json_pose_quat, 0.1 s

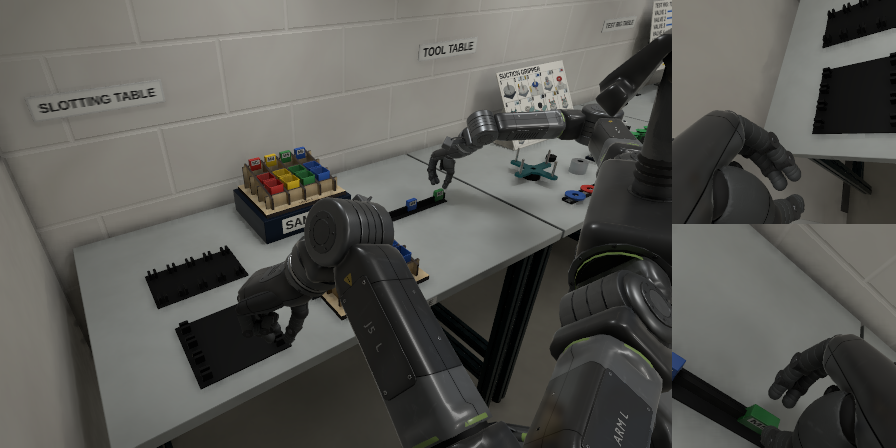R 485 -392 69, 0 0 -100, 91 -41 0, 22, tips 15 28 125, 24 65 126, 7 65 126, -10 40 66, -22 40 59. L 410 426 203, 0 0 -100, -98 -21 0, 10, tips 15 -34 125, 24 -59 125, 6 -59 126, -10 -40 66, -21 -39 60. Base. Camera 115 728 634, 47 -71 -53, -84 -55 -1
{"right": {"position": [0.485, -0.392, 0.069], "rotation": [0.001, 0.839, 0.544, 0.000], "gripper": 0.022, "thumb": [0.015, 0.028, 0.125], "index": [0.024, 0.065, 0.126], "middle": [0.007, 0.065, 0.126], "ring": [-0.010, 0.040, 0.066], "little": [-0.022, 0.040, 0.059]}, "left": {"position": [0.410, 0.426, 0.203], "rotation": [0.000, 0.778, -0.629, 0.000], "gripper": 0.010, "thumb": [0.015, -0.034, 0.125], "index": [0.024, -0.059, 0.125], "middle": [0.006, -0.059, 0.126], "ring": [-0.010, -0.040, 0.066], "little": [-0.021, -0.039, 0.060]}, "base": [0.000, 0.000, 0.000]}

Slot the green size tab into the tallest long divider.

{"right": {"position": [0.485, -0.392, 0.051], "rotation": [-0.002, 0.837, 0.547, 0.002], "thumb": [0.015, 0.027, 0.125]}, "left": {"rotation": [0.001, 0.778, -0.629, 0.001], "gripper": 0.009, "thumb": [0.015, -0.035, 0.124], "middle": [0.006, -0.059, 0.125], "ring": [-0.010, -0.040, 0.065], "little": [-0.022, -0.039, 0.059]}}
